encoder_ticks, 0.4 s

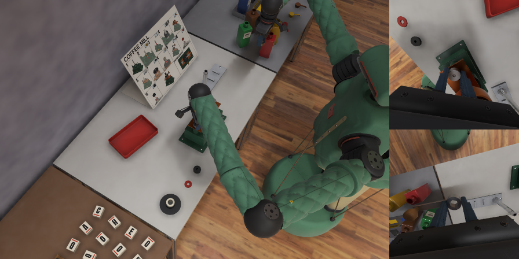R joints 116 67 -84 130 -62 106 -91, 509 -303 242, 0 0 -100, 38 93 0, 34. L joints 113 40 -102 105 107 -89 -94, 741 135 142, 0 1 -100, 39 -92 -1, 26. Torso joints 481. Camera 691 897 1384, 4 -51 -86, -99 -15 4
3372,2815,1093,3530,1340,3250,1016,34,3336,2507,890,3248,3270,1037,977,26,481

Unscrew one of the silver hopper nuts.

3372,2815,1093,3529,1340,3252,1016,0,3339,2508,891,3245,3275,1038,1042,0,481
